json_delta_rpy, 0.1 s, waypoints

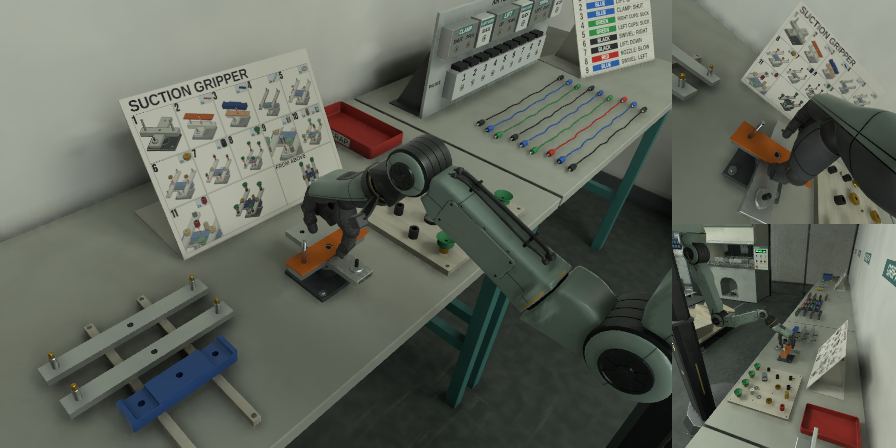R 335 -511 73, 2 -12 -99, 41 -91 12, 33, tips 20 20 149, 19 93 150, 8 52 89, -14 48 80. Base. Camera 611 142 669, -32 -71 -62, -93 36 6

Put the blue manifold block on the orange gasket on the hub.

{"arm": {"position": {"x": 0.0, "y": -0.1, "z": 18.9}, "thumb": {"thumb_x": 0.0, "thumb_y": 0.0, "thumb_z": -0.8}, "index": {"index_x": 0.5, "index_y": -0.1, "index_z": -1.0}, "middle": {"middle_x": 0.0, "middle_y": 0.1, "middle_z": 0.2}, "ring": {"ring_x": 0.1, "ring_y": 0.1, "ring_z": -0.4}}, "base": {"forward": 0.1, "left": 0.0, "turn_left": 0.0}}
